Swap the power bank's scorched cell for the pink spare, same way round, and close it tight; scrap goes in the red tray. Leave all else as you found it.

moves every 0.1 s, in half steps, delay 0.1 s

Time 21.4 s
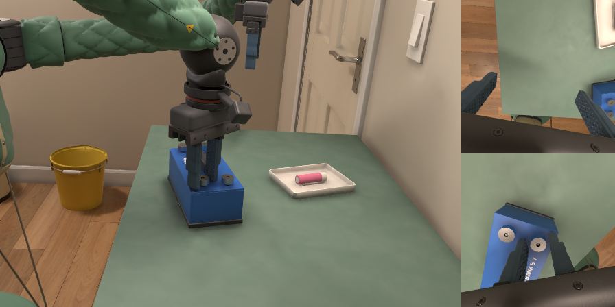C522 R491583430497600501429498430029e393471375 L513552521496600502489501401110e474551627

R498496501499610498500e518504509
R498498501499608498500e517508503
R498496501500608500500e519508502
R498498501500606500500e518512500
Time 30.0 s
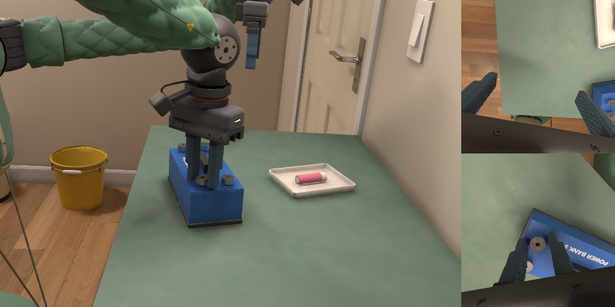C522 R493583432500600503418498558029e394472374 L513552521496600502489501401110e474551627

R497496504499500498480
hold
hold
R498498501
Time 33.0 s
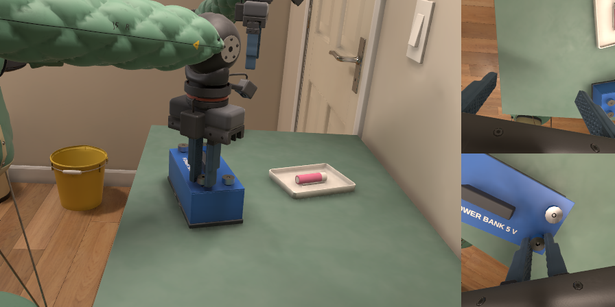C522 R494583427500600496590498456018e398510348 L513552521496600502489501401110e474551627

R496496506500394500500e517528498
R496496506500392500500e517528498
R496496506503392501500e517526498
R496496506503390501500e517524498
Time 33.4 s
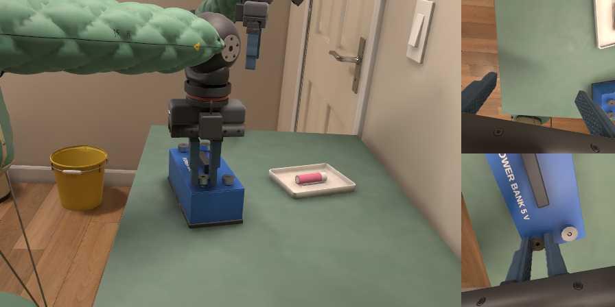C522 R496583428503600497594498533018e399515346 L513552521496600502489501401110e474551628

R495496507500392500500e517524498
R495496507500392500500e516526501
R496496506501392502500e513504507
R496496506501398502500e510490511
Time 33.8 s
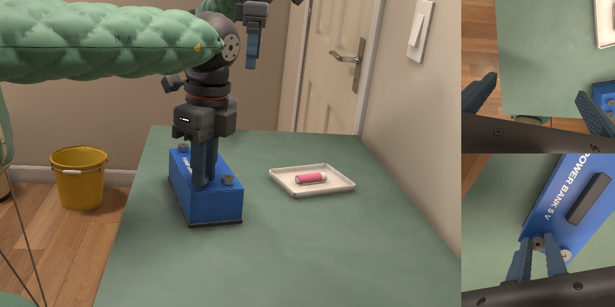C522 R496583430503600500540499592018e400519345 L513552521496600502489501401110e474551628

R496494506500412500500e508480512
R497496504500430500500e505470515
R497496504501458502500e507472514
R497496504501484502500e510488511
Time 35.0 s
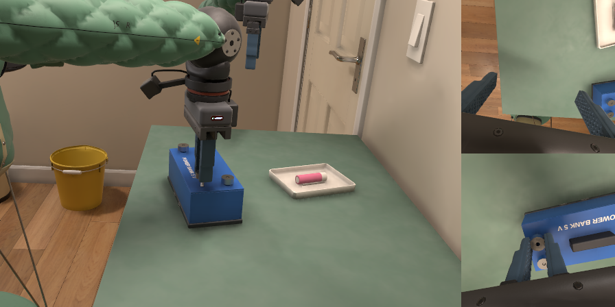C522 R495580432501600502469498595018e398511347 L513552521496600502489501401110e474551627

R498484501
R498488501
R499490503
hold
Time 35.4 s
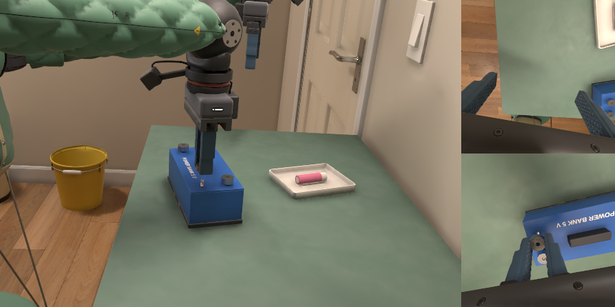C522 R495577432501600502469498595018e398510348 L513552521496600502489501401110e474551627

hold
hold
R496498497499508498500
R498498492499516498500
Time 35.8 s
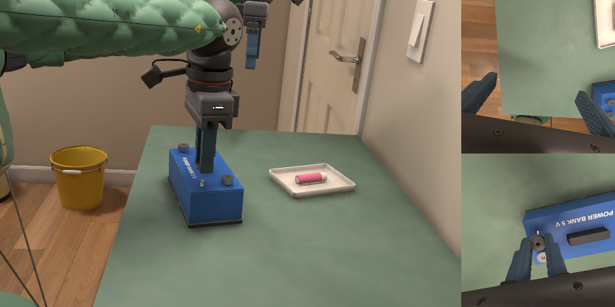C522 R495577432501600502470498595018e398510348 L513552521496600502489501401110e474551627

R499496489500526500500
R502496486500534500500
R504496485500538500500
R504496485500536500500e507504501
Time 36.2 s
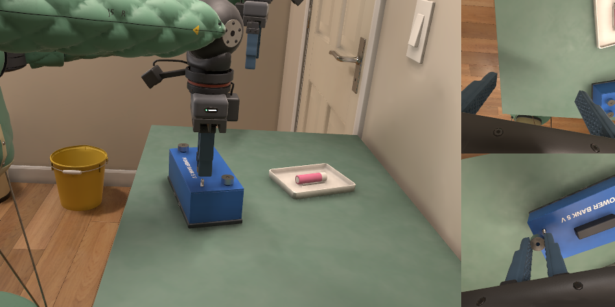C522 R496577428502600502494498600018e396509347 L513552521496600502489501401110e474551627

R501496484500536500500e507506501
R501498484500538500500e505504502
R503498483499538498500
R503496483499536498500
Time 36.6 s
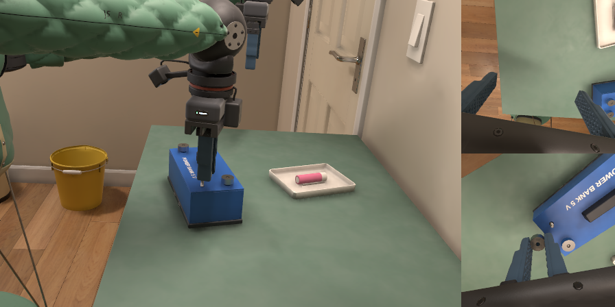C522 R497577423503600501522498597018e394509346 L513552521496600502489501401110e474551627

R503494483500536500500
R501496484500536500500
R501500484498536501500
R501500484498536501500
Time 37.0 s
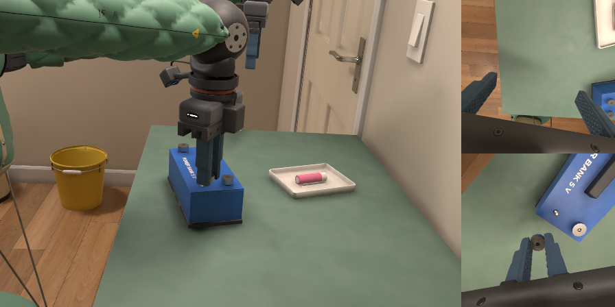C522 R498577419503600501545498589018e393508346 L513552521496600502489501401110e474551627

R502500486500536500500
R500500487500536500500e507506501
R499500485500536500500
R499504485500536500500
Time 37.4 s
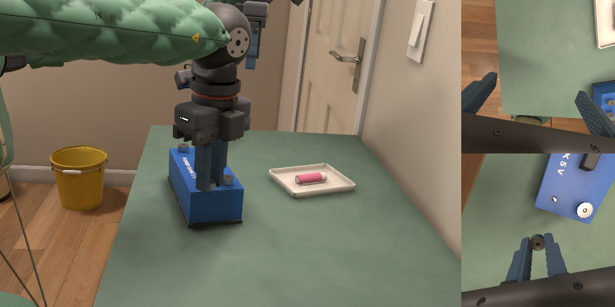C522 R499578415503600500567498574018e391508345 L513552521496600502489501401110e474551627

R500506487499538498500
R502510490499538498500
R500510491500536500500
R500512491498536501500
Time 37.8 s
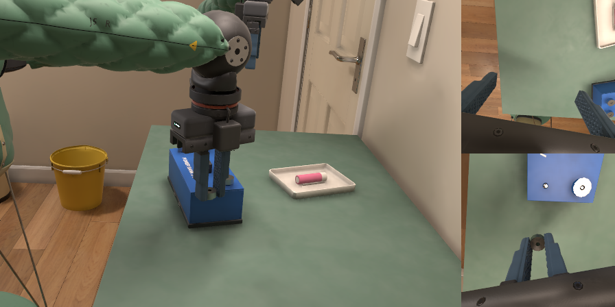C522 R499581411503600499585498552018e390508345 L513552521496600502489501401110e474551627

R499512494500536500500
R499512498500536500500
R499514498500538500500e518506504
R499514498500536500500
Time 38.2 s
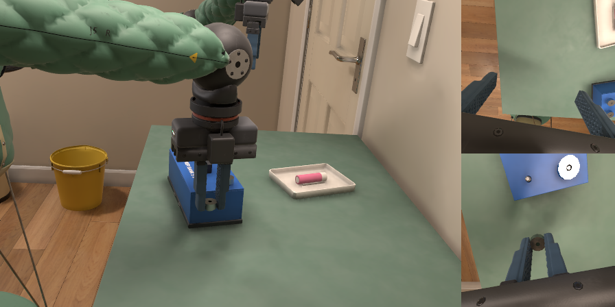C522 R499584409502600498596498527018e390507345 L513552521496600502489501401110e474551627

R499514498500536500500
R498514501500536500500
R496514502500536500500
R496514502500536500500
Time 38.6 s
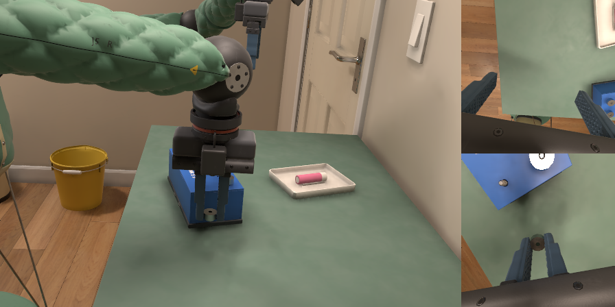C522 R499588408501600498600499499018e391507345 L513552521496600502489501401110e474551627

R499514503499536498500
R499514503500536500500
R499514503500536500500
R499516503500538500500
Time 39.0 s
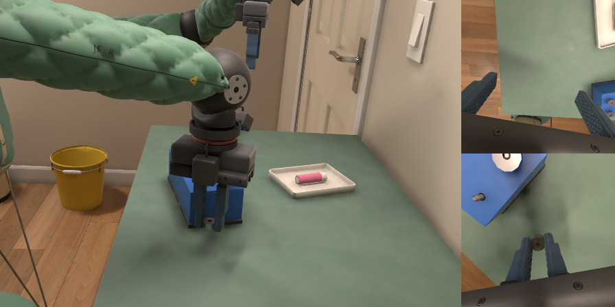C522 R498592408501600498596499472018e391506346 L513552521496600502489501401110e474551627

R498516501500536500500e522506509
R498516501500536500500e521506507
R497516504500538500500e522502509
R497514504500536500500e521500512
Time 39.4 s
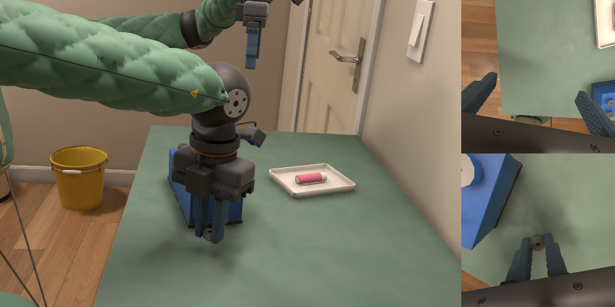C522 R498597408500600498584499446018e392505347 L513552521496600502489501401110e474551627

R498512501498528501500e521502512
R498508501500520500500
R498504501
R498504501499504498500
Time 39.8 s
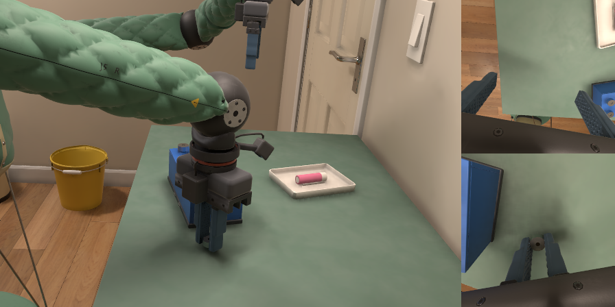C522 R497600408499600498572499431018e393505348 L513552521496600502489501401110e474551627

R498504501
R496502502
R496502502
hold
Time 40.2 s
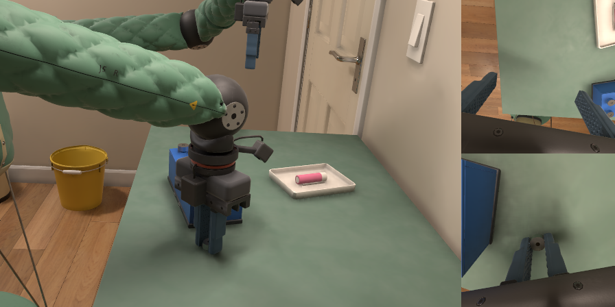C522 R497600408500600497572498430018e393505348 L513552521496600502489501401110e474551627

R498502501
hold
R498502501501500502515
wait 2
R498500501
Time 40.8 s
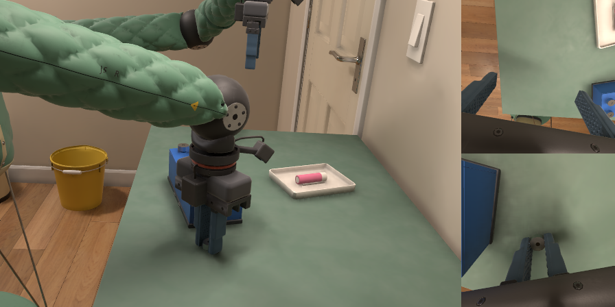C522 R497601408499600497572499430022e394505348 L513552521496600502489501401110e474551627

hold
hold
hold
hold
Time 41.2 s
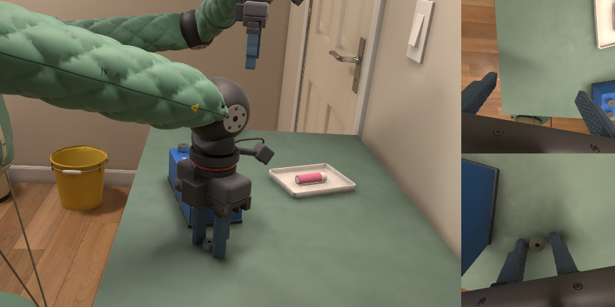C522 R497601407499600497572499430033e394505348 L513552521496600502489501401110e474551627

R499490503
R499482503
R499472503499512498500
R499464503499526498500
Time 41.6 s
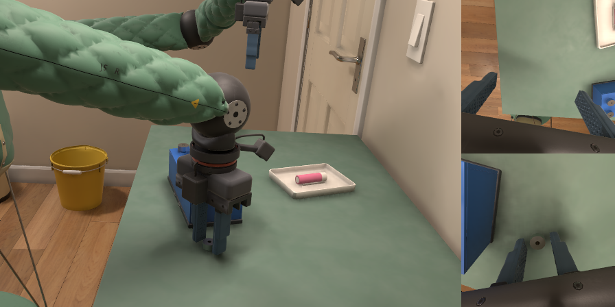C522 R497599407499600497571499429033e393505348 L513552521496600502489501401110e474551627

R497462504500532500500
R496464502500534500500
R496464502500536500500
R496464502498538501500
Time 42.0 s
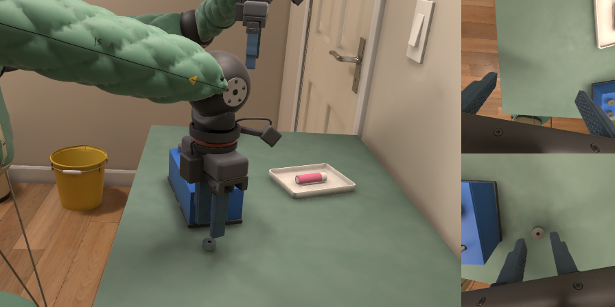C522 R497592408499600498552498414033e391500349 L513552521496600502489501401110e474551627

R497464504498538501500
R498464505500536500500
R499464507500534500500
R500464509500536500500
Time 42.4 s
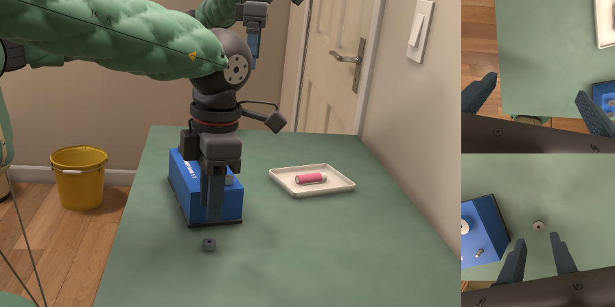C522 R496585409498600498526498403033e390495352 L513552521496600502489501401110e474551627

R504466516500536500500
R506470521500536500500
R506476526500536500500
R506480530500536500500e529486526
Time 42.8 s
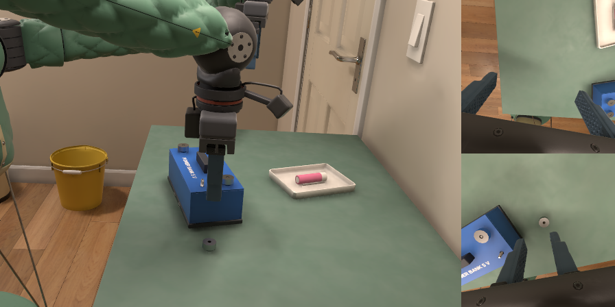C522 R497578412498600498499498400033e390489356 L513552521496600502489501401110e474551627

R506484530500536500500e532502515
R506490530500536500500e534514510
R505494533500536500500e535508516
R506496535500536500500e537508515
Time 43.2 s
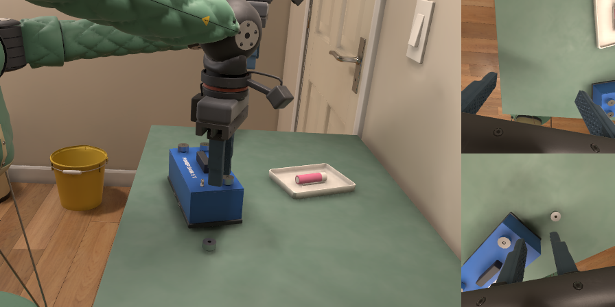C522 R498576419497600499472498404033e393488359 L513552521496600502489501401110e474551627

R507494537500536500500e539514512
R506498535500538500500e537512515
R505500533500536500500e537512515
R506502530500536500500e537518511
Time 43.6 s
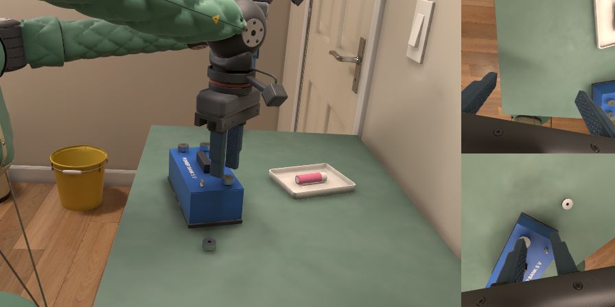C522 R500576427497600500447498416033e397488361 L513552521496600502489501401110e474551627

R505508529499536498500e536512513
R504514525500534500500e534504519
R502512517500528500500e529508512
R499512507500520500500e523520502
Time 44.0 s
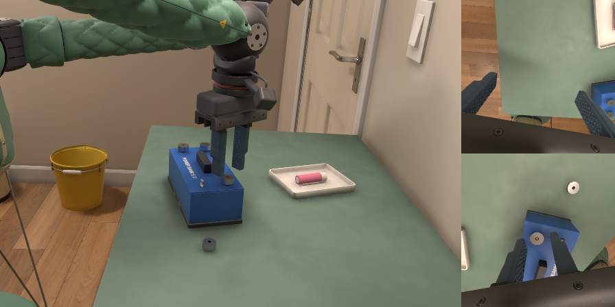C522 R501579433497600500425498434033e402489364 L513552521496600502489501401110e474550627

R499512503500510500500e521528494
R498512501e521530494
R498512501e519522497
R499510503
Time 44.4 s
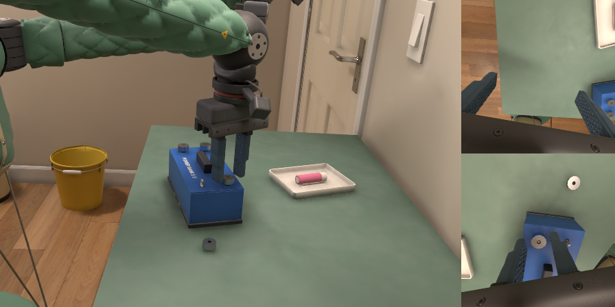C522 R501582433497600501422498437033e404493362 L513552521496600502489501401110e474551627

R499504503
hold
hold
hold
R496496502499502498491
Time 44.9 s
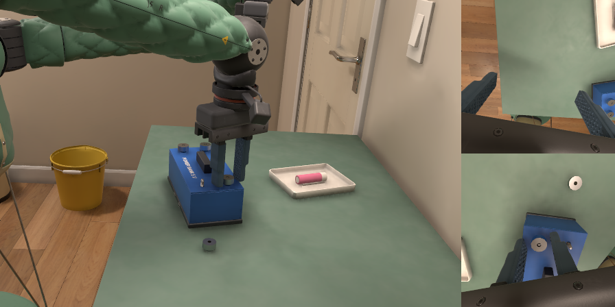C522 R501584433497600501422498437033e404494362 L513552521496600502489501401110e474551627

R496496502500502500476
R496496502500500500500
hold
hold
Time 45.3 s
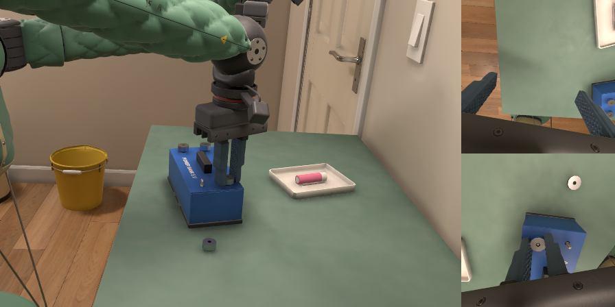C522 R501584433497600501422498438018e404494361 L513552521496600502489501401110e474551627

R496498502500496500500
R496498502500478500500
R498498501500454500500
R498498501500428500500
R498498501500406500500e520542486
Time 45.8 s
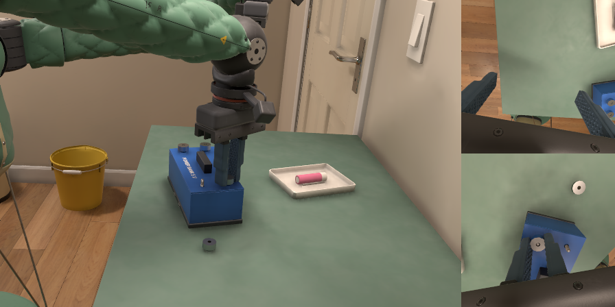C522 R501584433497600500434498425018e404495360 L513552521496600502489501401110e474551627

R496498502500394500500e519546484
R496498502500394500500e519540488
R496500502500394500500e520538490
R497500504500396500500e521538492
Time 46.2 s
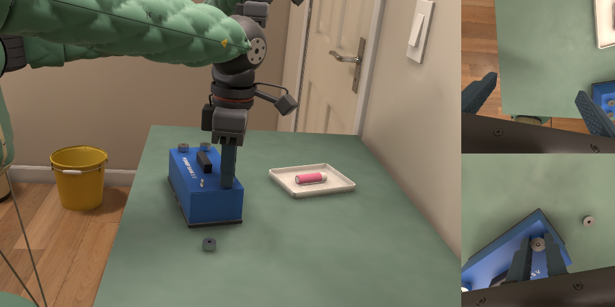C522 R502584431498600498512498401018e405504355 L513552521496600502489501401110e474551627

R497500504500396500500e519536493
R496498502500392500500e520534495
R496498502500394500500e518532495
R496498502500396500500e519532497
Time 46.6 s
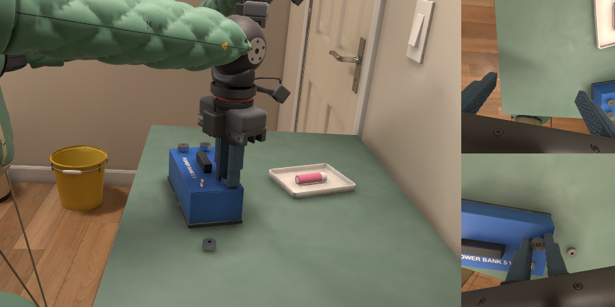C522 R503584430500600497579498438018e406510353 L513552521496600502489501401110e474550627

R497498504500394500500e519532497
R497500504500394500500e520530499
R497498504500396500500e518528500
R497498504500394500500e518528500
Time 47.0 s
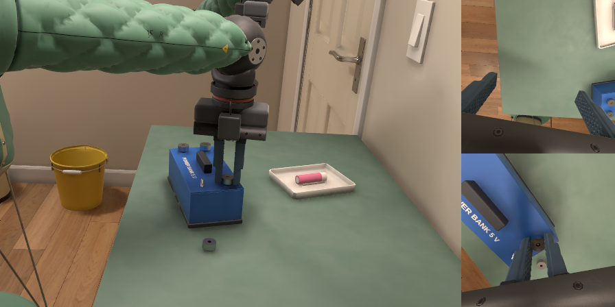C522 R505584431502600498600498502018e407514351 L513552521496600502489501401110e474550627

R497498504500396500500e514510506
R497498504500400500500e513492512
R496498504500398500500e513504507
R495500503500396500500e516518501
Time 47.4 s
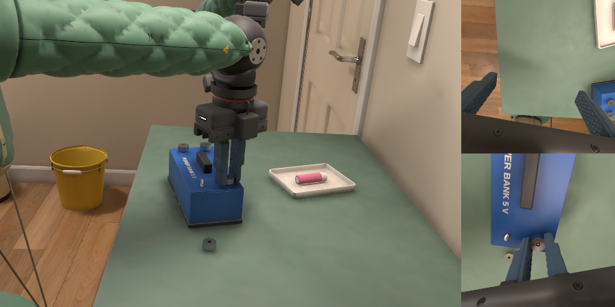C522 R506583432503600500570498572018e407515351 L513552521496600502489501401110e474551627

R495500503500396500500e513502507
R497500504500398500500e513492512
R497500504500414500500e511484517
R496500502500436500500e510482515
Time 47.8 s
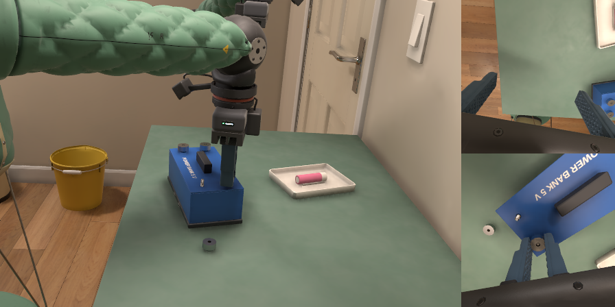C522 R505583434503600502500498600018e407515351 L513552521496600502489501401110e474551627

R496500502500462500500
hold
R496500502498498501500
hold
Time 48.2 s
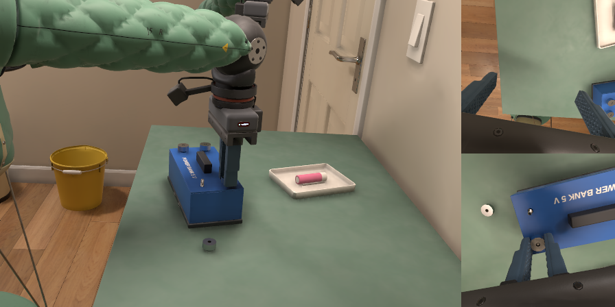C522 R505583435502600503469498595018e406512352 L513552521496600502489501401110e474551627

R496500502500500500515
R496500502500502500511
hold
hold
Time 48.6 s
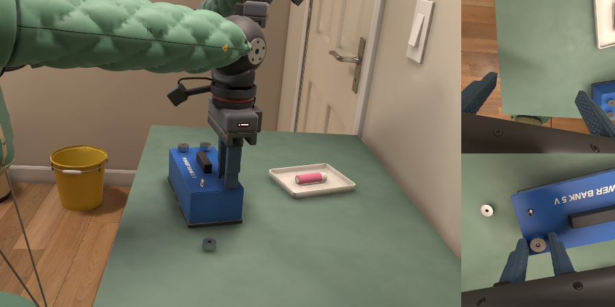C522 R505584434502600503469498595029e406512352 L513552521496600502489501401110e474551627

hold
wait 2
R497496504500518500500
R496496502500542500500
R498496501500568500500
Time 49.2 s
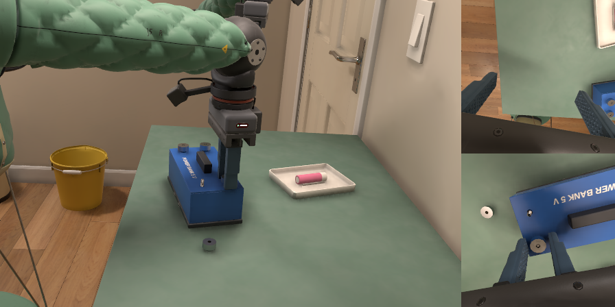C522 R505584434502600502475498597029e406512352 L513552521496600502489501401110e474550627

R499496503500592500500e513484516
R499496503500606500500e512482519
R498496501500606500500e510480520
R498496501500610500500e511476521
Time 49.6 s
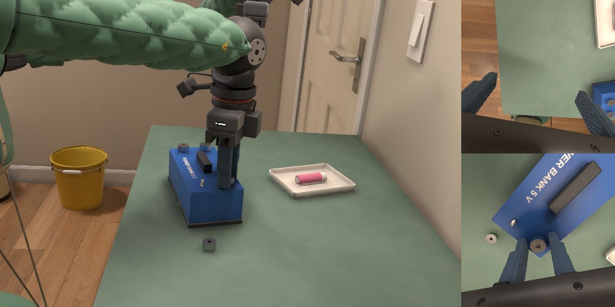C522 R505584433503600501536498593029e406507354 L513552521496600502489501401110e474551627

R497496504500608500500e512474523
R497496504500606500500e513474525
R497496504498606501500e513474525
R499496503500608500500
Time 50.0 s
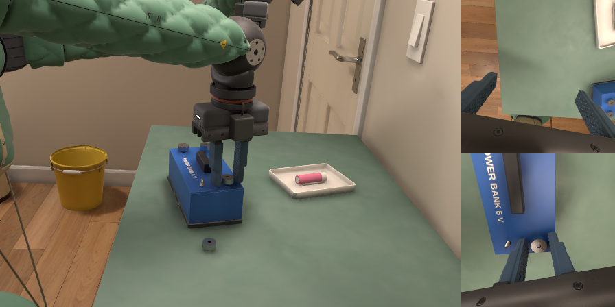C522 R505584432503600499593498538029e404500357 L513552521496600502489501401110e474551627

R498496501500608500500
R498496501500606500500
R498496501500608500500
R496496502500610500500
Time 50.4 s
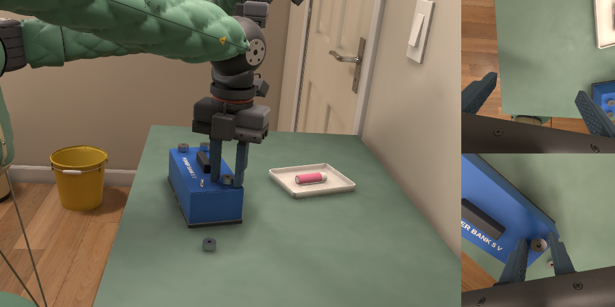C522 R504584431501600497592498460029e403493362 L513552521496600502489501401110e474551627

R498496501500606500500
R499496503500606500500
R498496501500608500500
R499496503500608500500
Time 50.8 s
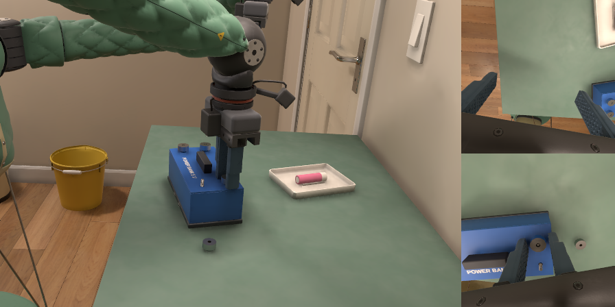C522 R502584431498600498534499406029e402483369 L513552521496600502489501401110e474551627

R498496501500610500500
R496496502500610500500e517482534
R496496502500608500500e520502512
R498498501500606500500e520512504
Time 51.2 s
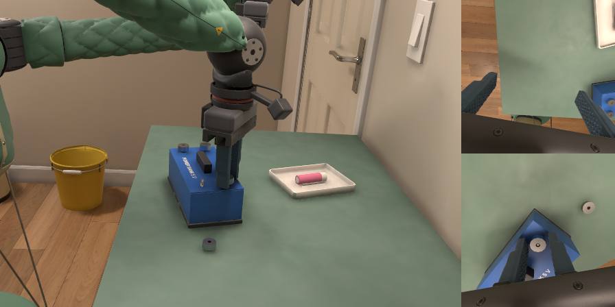C522 R501584432497600500455499411029e401474377 L513552522496600501489501401110e474551627

R500498500500608500500e520512504
R498498501500606500500e520512504
R496496502500606500500e518510504
R496496502500608500500e518510504
